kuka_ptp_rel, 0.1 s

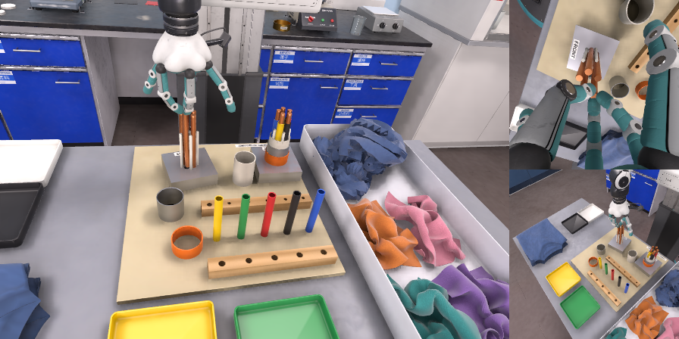R joints 23 26 135 2 21 -1, 387 -136 211, -2 2 -100, 91 -41 -2, 5, tips 0 -10 146, 90 -29 145, 6 8 146, -7 10 146, -96 -31 142. Torso joints 884. Camera 995 -156 548, -74 23 -63, 21 97 11

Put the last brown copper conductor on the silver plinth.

PTP_REL {A1 0.01, A2 0.17, A3 0.01, A4 0.01, A5 -0.18, A6 -0.02}
GRIP(0.0)
